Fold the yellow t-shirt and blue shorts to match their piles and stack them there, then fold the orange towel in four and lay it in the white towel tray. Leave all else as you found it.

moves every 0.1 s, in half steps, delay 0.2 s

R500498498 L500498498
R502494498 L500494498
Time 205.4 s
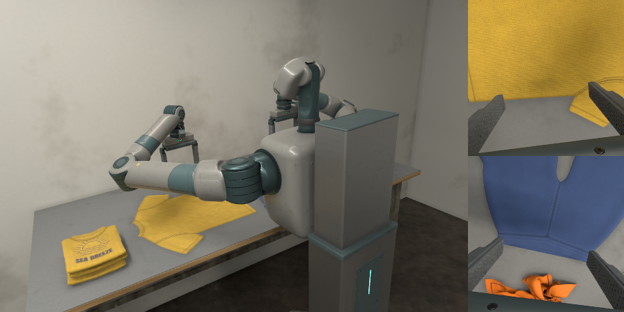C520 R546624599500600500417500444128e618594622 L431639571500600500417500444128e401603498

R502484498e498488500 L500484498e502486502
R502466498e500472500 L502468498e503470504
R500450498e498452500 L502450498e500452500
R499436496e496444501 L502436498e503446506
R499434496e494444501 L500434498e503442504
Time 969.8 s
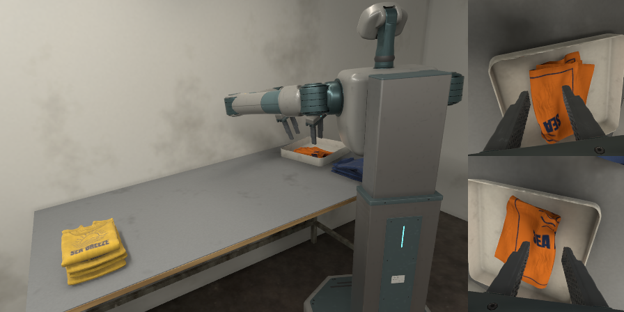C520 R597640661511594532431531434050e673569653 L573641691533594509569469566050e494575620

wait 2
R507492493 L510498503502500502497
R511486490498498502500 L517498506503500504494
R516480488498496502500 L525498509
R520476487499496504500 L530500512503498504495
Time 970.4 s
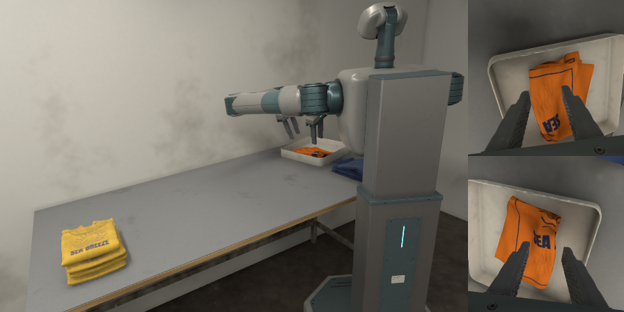C520 R598640661511594532431531434050e674569653 L574641691533594510569469566044e495575621

R522474485499494504500 L532502514503498504500
R522474483497494505500 L535504517503498506494
R524472481497494505500 L537506519503498506500
R526470480497494505500 L541508521503498508494
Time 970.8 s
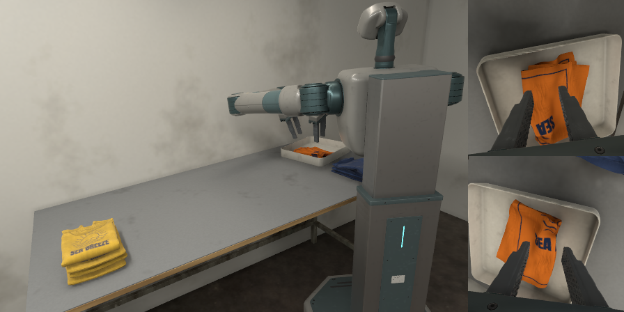C520 R601636659508595531433528432050e679567653 L578642694531594511569470566033e499576625

R527470478497494505500 L543510520505498507500e545496534
R529470478495492505500 L545510522505498507493
R531470478495492505500 L547512522505498507500
R531470478495492505500e546484500 L548514524505498507493
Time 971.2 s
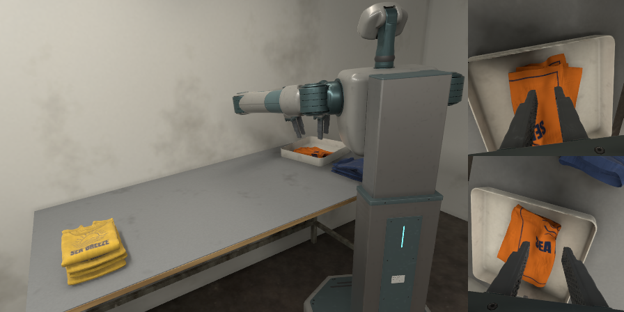C520 R605632656504595530434525429050e685565654 L585644698527595513569471566020e506575630

R531470478497492505500e546482500 L548518524505498507500
R531472476495492505500 L548520524505498507496
R533472475495492505500 L550522523505498507500
R533472477495492505500 L550520523503498508500
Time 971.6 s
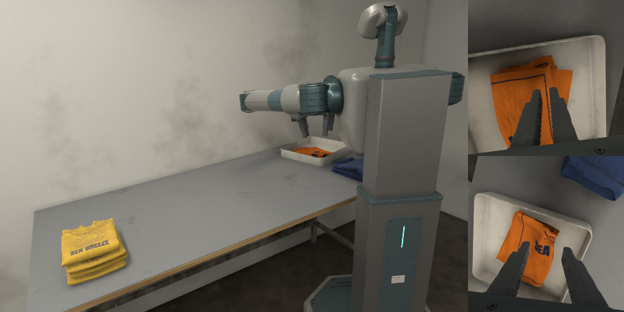C520 R610627652500596527437521425050e693562654 L592647702523596516570473566008e514576635

R535476477495492505500 L552522523
R533478475495492507500 L551524521501498504500
R533480475497492505500 L551526521
R531480476497492505500 L549528519500500502492
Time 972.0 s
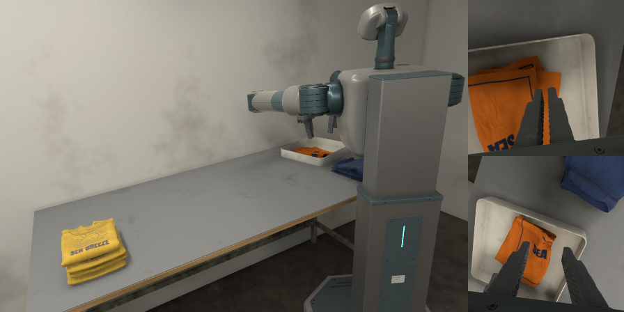C520 R615623649496597524440517421050e701561653 L601651706519597517570475567008e524578640

R529482478497492505500 L543530516
R527484478495494505500 L534530513
R525488478497494505500 L523532507
R524488481497494505500 L515532504
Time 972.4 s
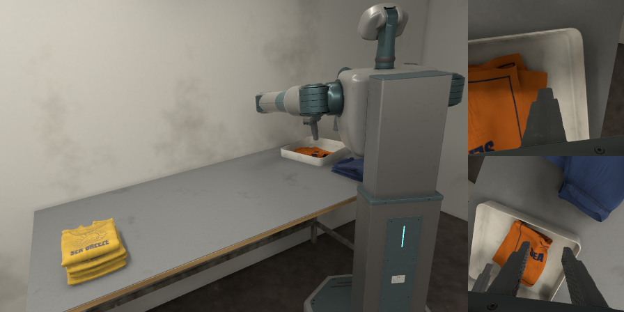C520 R620620645492597522444514418050e708560652 L608656710518597516570476567000e533581643

R522490481497494505500 L506530501e518516502
R520490483496494503500 L504530499e516512502
R518492483496496503500 L502528500e512510500
R516494486498496502500 L502526500e512516500
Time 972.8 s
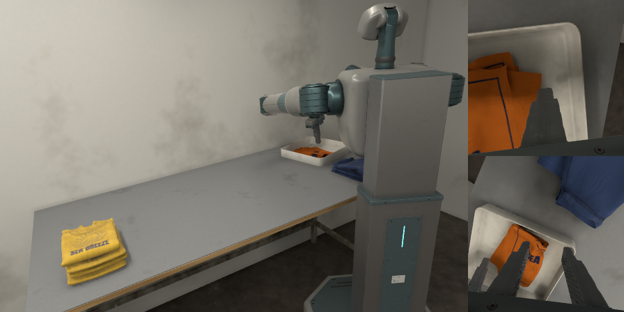C520 R624618642488597520446510416050e714560650 L611662711518597517570475567000e536584643

hold
hold
hold
hold
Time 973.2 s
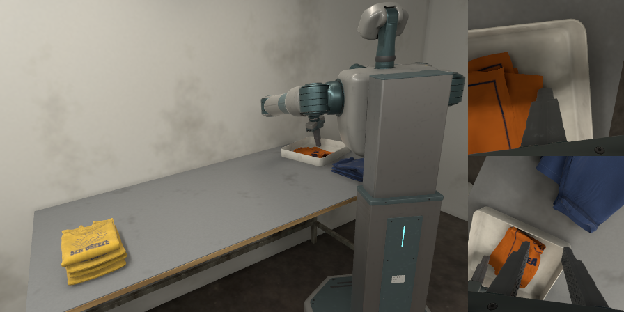C520 R627617641487597518448509415050e716560649 L611666711518597517570475567000e537585643

hold
L498498498
R498498498 L495498497
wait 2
L500498498
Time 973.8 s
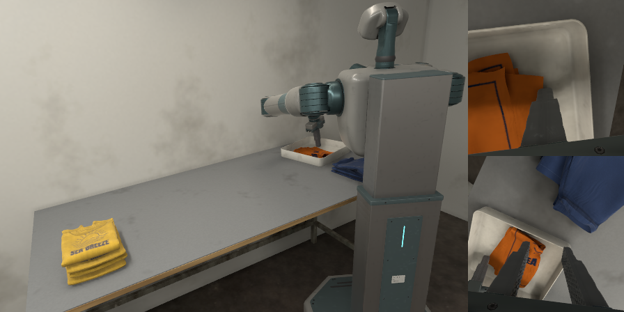C520 R626617641487597518448509415050e716560650 L611666711518597517570475567000e536585643

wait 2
L502502498
L499506496
L499510496
L500508498
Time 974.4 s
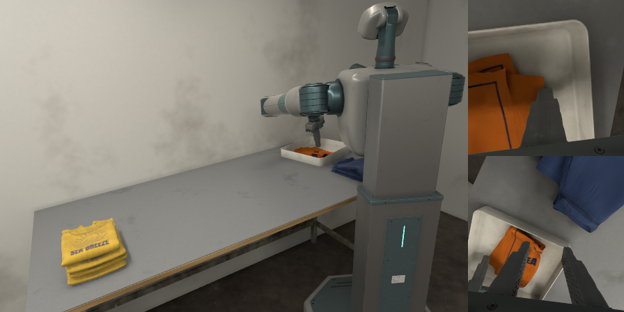C520 R626617641487597518448509415050e716560650 L611666711518597517570475567000e536586643

hold
L502502498
hold
hold
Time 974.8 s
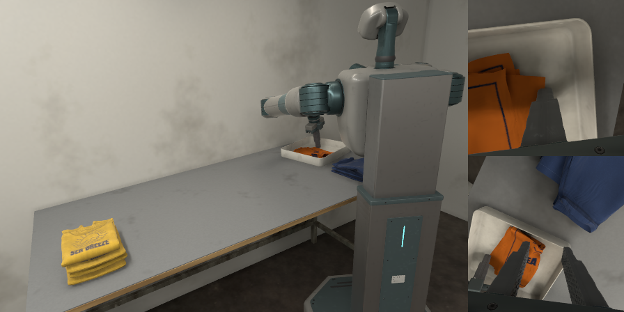C520 R626617641487597518448509415050e716560650 L611668711518597517570475567000e536586643

L500500498
L497500496
L493502495
L491502495
L487502494
L485500492
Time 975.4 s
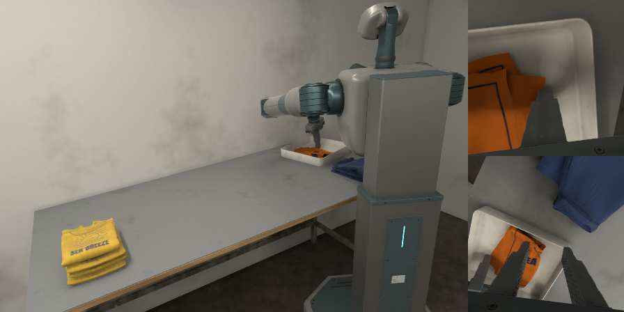C520 R626617641487597518448509415050e716560650 L610668711518597517570475567000e536586643

L483500490
L481500491
L479500491
L479500491
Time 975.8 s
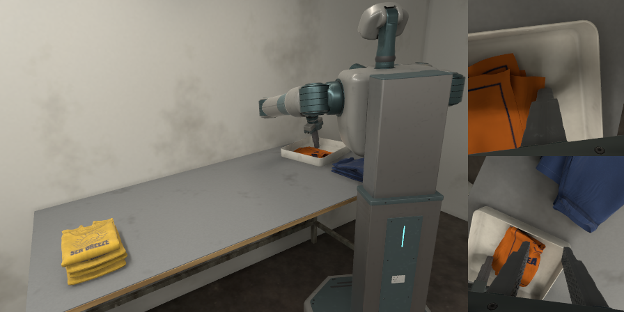C520 R626617641487597518448509415050e716560650 L608668710518597517570475567000e533586642

L481500491
L483500492
L483500492
L487500494
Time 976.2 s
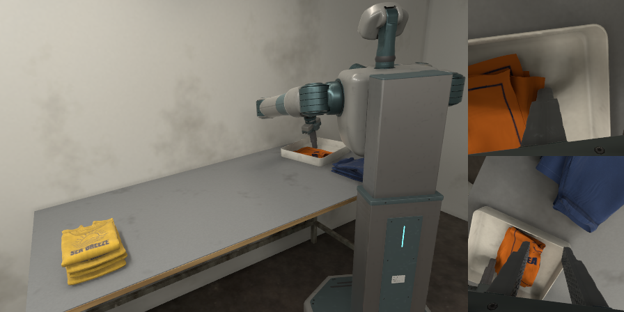C520 R626617641487597518448509415050e716560650 L604668709518597517570475567000e530587640

L491500495
hold
hold
hold
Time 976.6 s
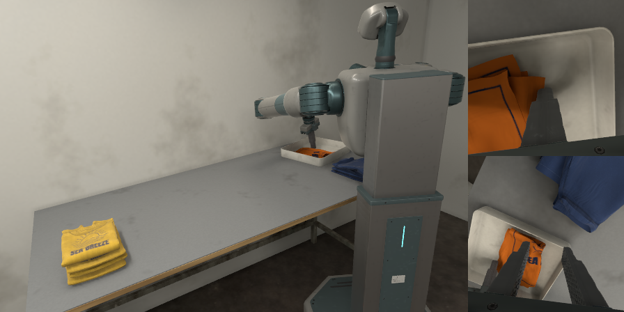C520 R626617641487597518448509415050e716560650 L603668708518597517570475567000e528587640

L499494496
L499488496500500502514
L500478498498504502512
L500470500497508505528
L494462501495518505500
L488460500493526507540e516466510
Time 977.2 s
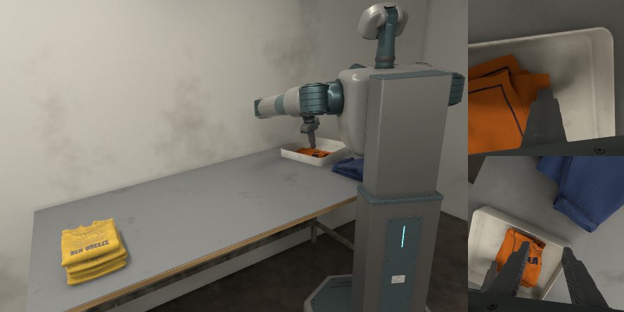C520 R626617641487597518448509415050e716560650 L602666708518597516571476566000e529585640

L480460501493534511540e520466511
L474464500492538513535e524468513
L469470498492542515500
L468474500492542515507
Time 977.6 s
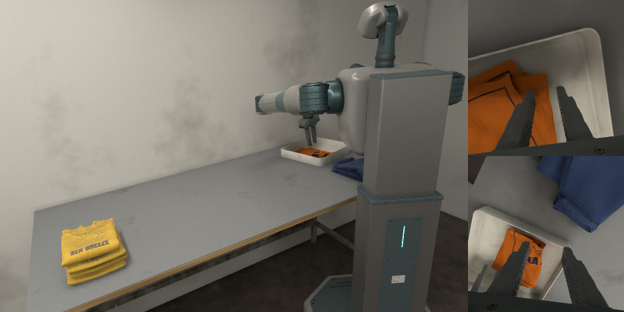C520 R626617641487597518448509415050e716560650 L600660708515598510582482555052e531579642

L467482498492542517500
L471486498494540517500
L476492499496538515500
L480496499498532512500
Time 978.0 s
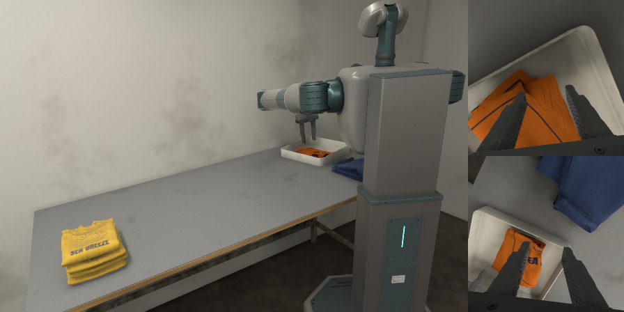C520 R626617641487597518448509415050e716560650 L595656709508600503594492534060e534576644

L486500498497522510500
L494498497499510506505
L498498498
L500498498500500500497
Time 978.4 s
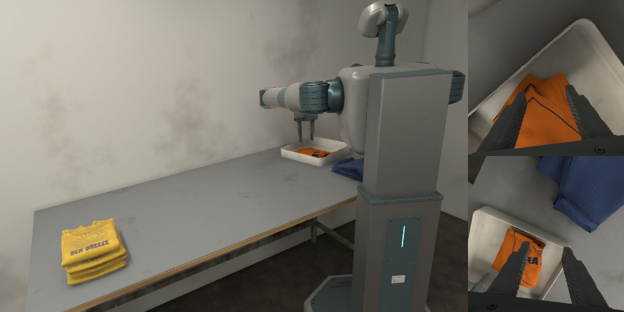C520 R626617641487597518448509415050e716560650 L592656709501600500599499517060e536575645

hold
hold
hold
hold
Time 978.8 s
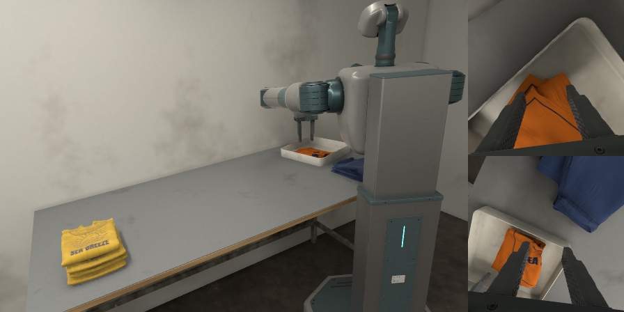C520 R626617641487597518448509415050e716560650 L592656709500600500599500517062e536575645

L497498492500500500492
L494498485500498500479
L491500479500496500500
L490502473500494500484
L488506471500492500500
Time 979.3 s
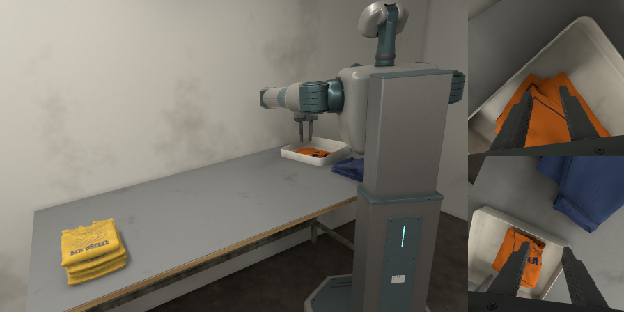C520 R626617641487597518448509415050e716560650 L591656707500600500598500517041e534575644

L487508467500492500486
L487512467500492500500e479504493
L489516467500492500489
L492518471500492500500
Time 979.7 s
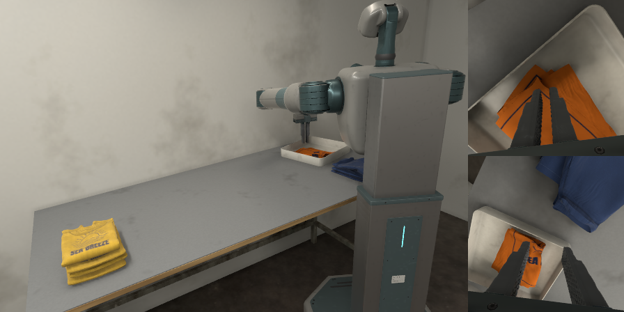C520 R626617641487597518448509415050e716560650 L589657703500600500598500521011e529576642

L494522473500494500500
L493524481500494500500
L496524486
L499522494
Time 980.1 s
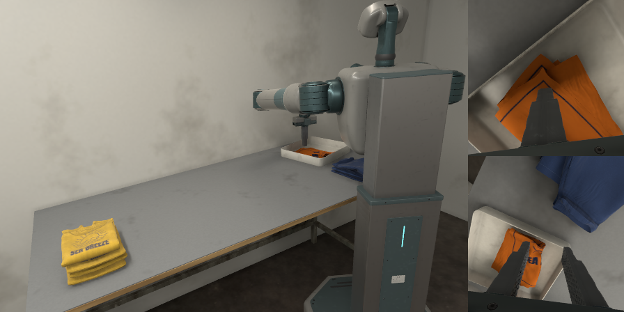C520 R626617641487597518448509415050e716560650 L588661698500600500597500526000e526577641

L501518496
L502512498
hold
hold
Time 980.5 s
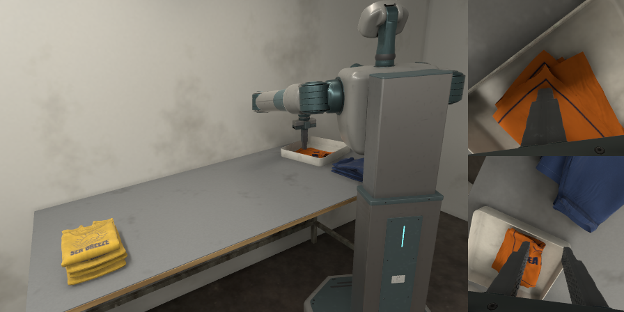C520 R626617641487597518448509415050e716560650 L587665697500600500596500527000e526579640

hold
L502502498
L500508498
L500512498
L500512498
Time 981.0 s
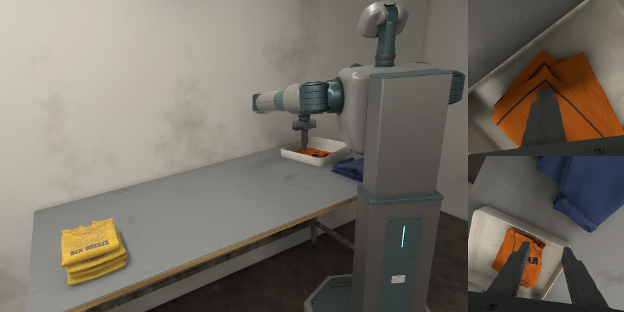C520 R626617641487597518448509415050e716560650 L587665697501600500596499527000e526580640

hold
hold
hold
hold
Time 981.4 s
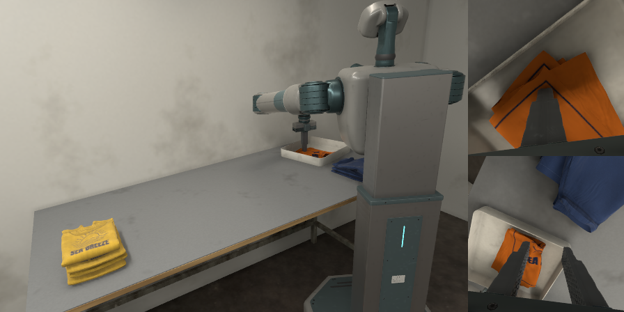C520 R626617641487597518448509415050e716560650 L587667697500600500596500527000e526581640

hold
L502500498
L504500499
L506500503
L511500505
L513500506
L515500508
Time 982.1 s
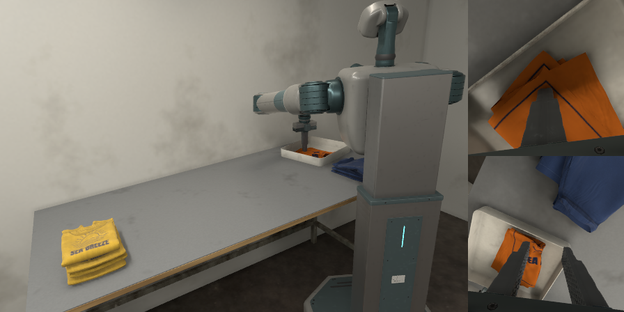C520 R626617641487597518448509415050e716560650 L588667698500600500596500527000e527581640

L517500510
L517500510
L519500509
L517500510
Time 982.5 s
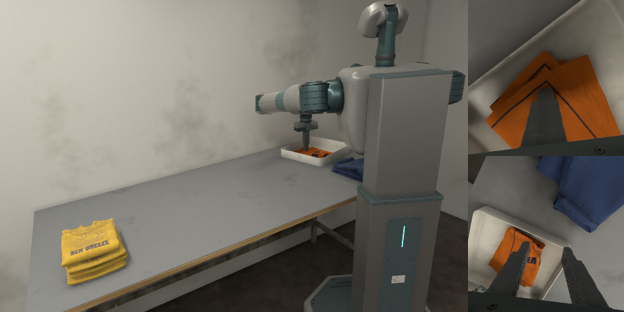C520 R626617641487597518448509415050e716560650 L591667700500600500596500527000e530581642

L517502510
L517502508
L515502508
L511500507
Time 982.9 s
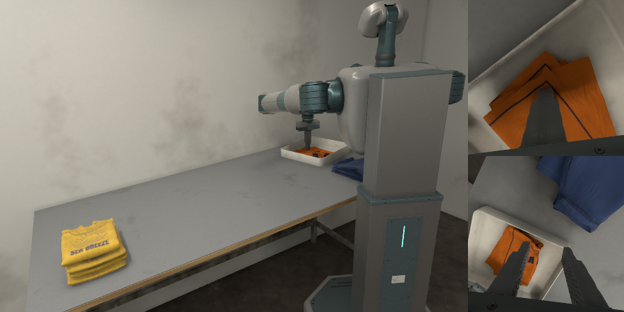C520 R626617641487597518448509415050e716560650 L593667702500600500596500527000e534581643

L508494503
L504486501500500500514
L502476502500502500510
L499466504500504500528
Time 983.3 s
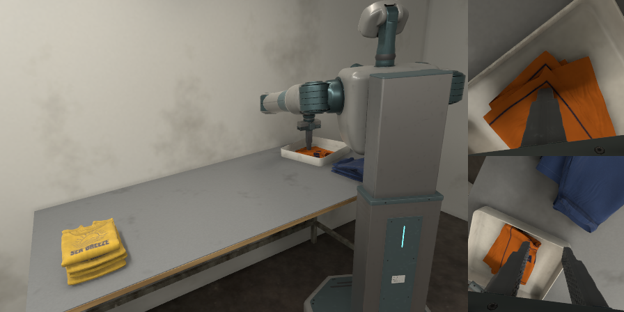C520 R626617641487597518448509415050e716560650 L595667703500600500596500527000e536581643

L495460509500506500500
L492458515500506500529e507476505
L491462521500506500500e513476508
L491468525500506500509
